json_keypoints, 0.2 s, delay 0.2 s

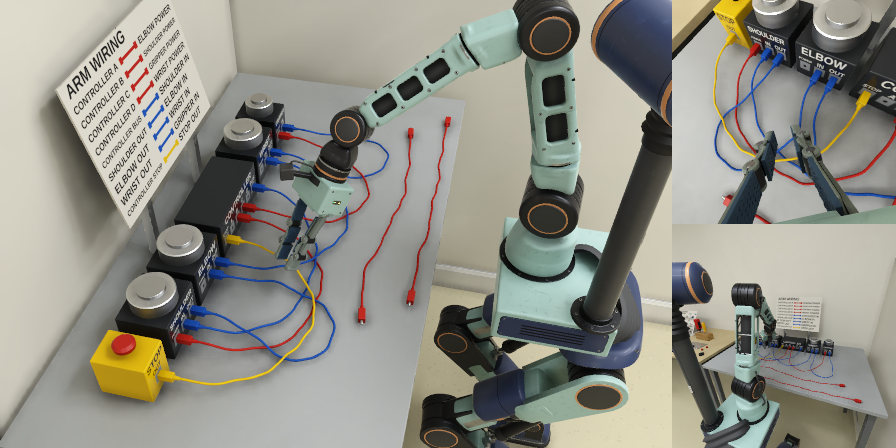R 497 176 101, 35 36 -87, 72 -69 0, 25. Base. Camera 188 1059 1055, 17 -71 -68, -97 -24 0
{"arm": {"points": [454.8, 132.5, 204.5, 480.4, 191.2, 100.5, 512.9, 160.1, 100.7]}, "base": [0.0, 0.0, 0.000]}

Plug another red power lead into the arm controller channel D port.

{"arm": {"points": [416.7, 129.7, 199.8, 422.5, 193.6, 95.9, 462.7, 173.5, 95.6]}, "base": [0.1, 0.0, 0.000]}
